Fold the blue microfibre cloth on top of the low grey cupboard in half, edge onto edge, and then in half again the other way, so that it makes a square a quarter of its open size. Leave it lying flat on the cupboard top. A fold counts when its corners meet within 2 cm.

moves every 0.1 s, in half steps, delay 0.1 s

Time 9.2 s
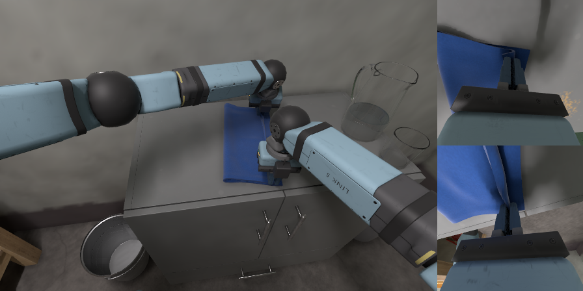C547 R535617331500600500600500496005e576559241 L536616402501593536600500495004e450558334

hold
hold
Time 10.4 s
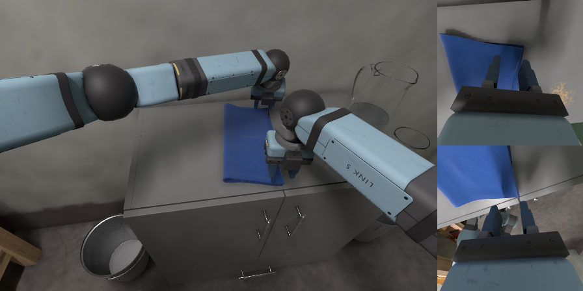C547 R538604327500600500600500496037e580555239 L537608401503594534599501487036e449555336

R543454420 L494476450494536506500
R542464416 L490486442492538506500
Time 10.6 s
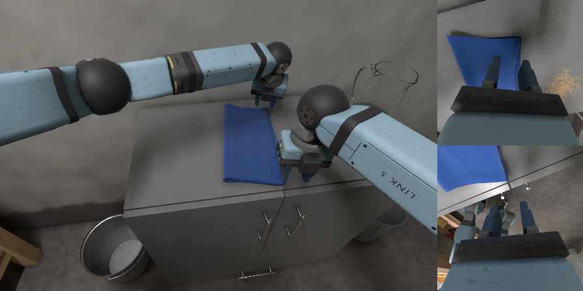C547 R543598319500600500600500496037e587552233 L537604397505595532596504473036e446554338

R544466414 L489490438492538508500
R546472412 L489492436492536508500
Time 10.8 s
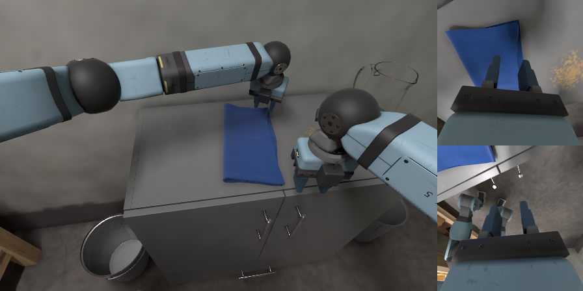C547 R548594310500600500600500496037e594550224 L536602390507596528591505459036e440555341

R546476412 L487494438492536506500
R539482424 L487496438492536506500
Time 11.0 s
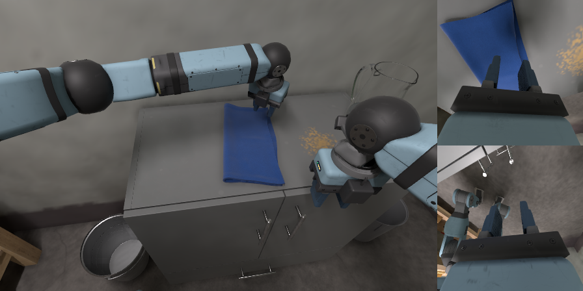C547 R553591300500600500600500496037e601549215 L534601383508596525584507447036e436556342

R528488443 L487498436492536508500
R515494469 L487502436492538508500e476500509
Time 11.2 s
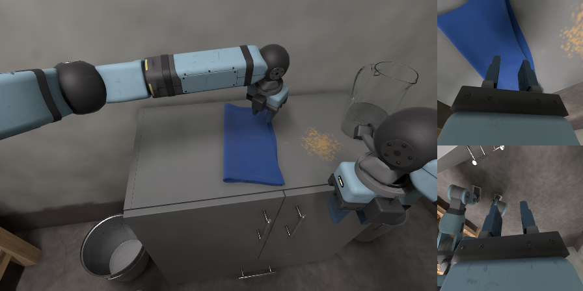C547 R557589291500600500600500496037e606547204 L532601374509597521574508433036e431558344

R506498490 L487504438492538508500
L487504440492536508500
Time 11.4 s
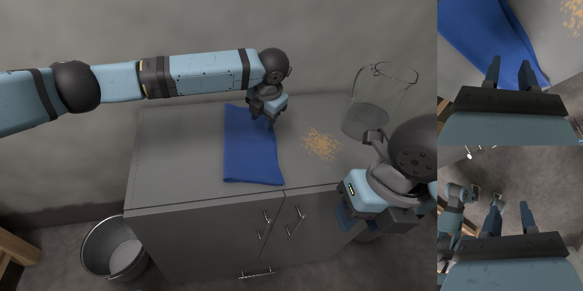C547 R558588290500600500600500496037e607547203 L531601367508598517563508422036e428558345

L487508436492536506500
L487508436492536506500
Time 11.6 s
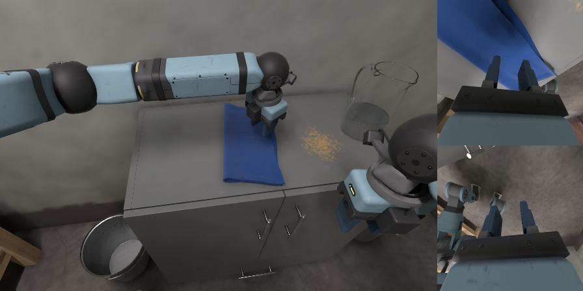C547 R558588290500600500600500496037e607547203 L530602360508599513551507414036e426559345

L487510438492536508500
L487512440492536508500
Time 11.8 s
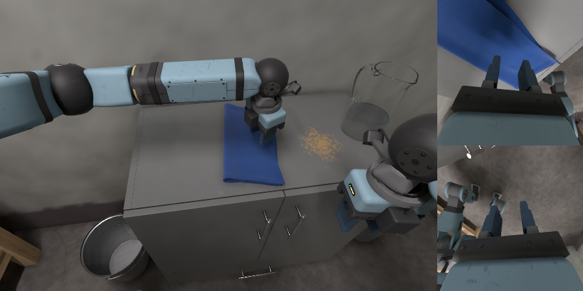C547 R558588290500600500600500496037e607547203 L528602355507599511541507409036e426560345

L487514438492538508500
L485512441492538506500
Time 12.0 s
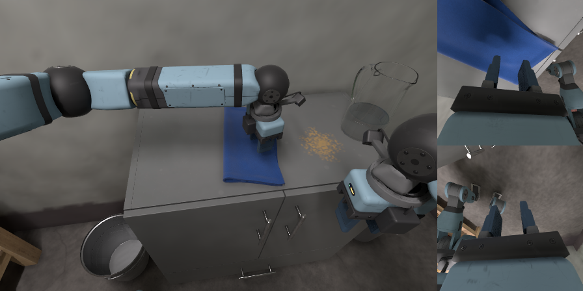C547 R558588290500600500600500496037e607547203 L527604347505600506524505403036e424561344

L487512440492536506500
L490510450494534508500
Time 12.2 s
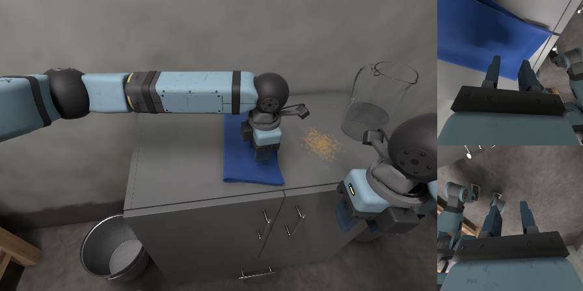C547 R558588290500600500600500496037e607547203 L525605340503600503510503401036e424562344

L492508460494530506500e504496500
L495504478496516504500
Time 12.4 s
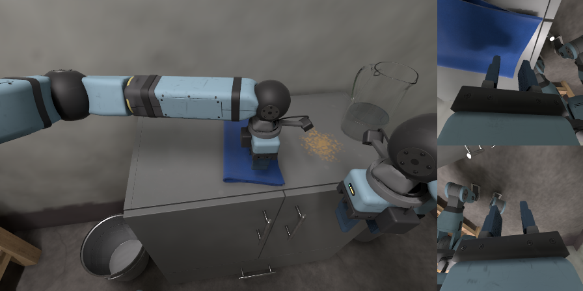C547 R558588290500600500600500496037e607547203 L524606336501600501498501400036e424562344

L498502494498504502500
hold
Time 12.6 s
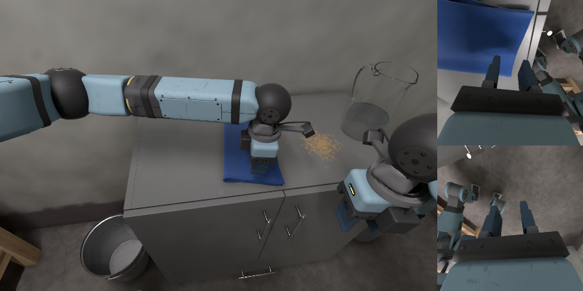C547 R558588290500600500600500496037e607547203 L524607335500600500496500400036e424562344

hold
L502522506
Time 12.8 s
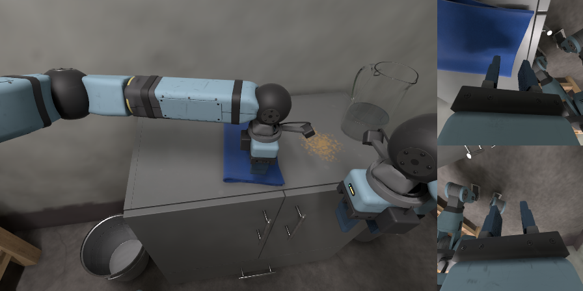C547 R558588290500600500600500496037e607547203 L524607335500600500496500400036e424562344

L504546510
L502554508
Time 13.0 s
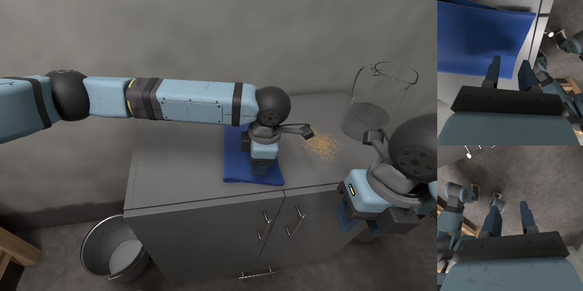C547 R558588290500600500600500496037e607547203 L524610336500600500496500400036e424562344

L502548504
R500500500 L500534500
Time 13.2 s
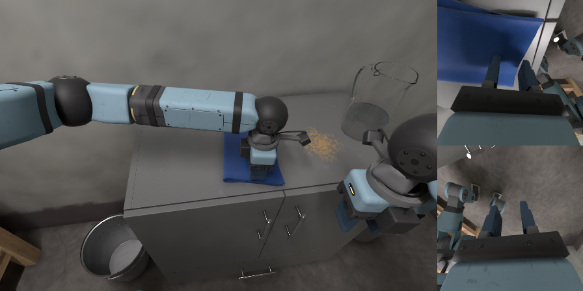C547 R558589290500600500600500496037e607547203 L525616336500600500496500400036e425565343

L500522500500498500500
L500510500
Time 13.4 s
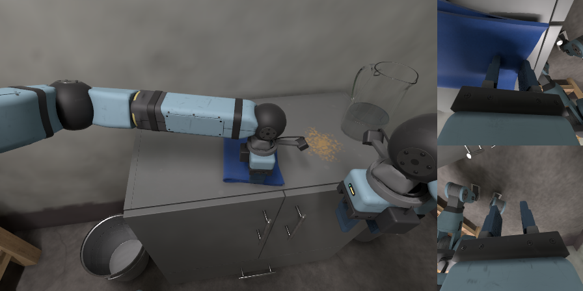C547 R558588290500600500600500496037e607547203 L525619336500600500496500400036e425567342

hold
hold
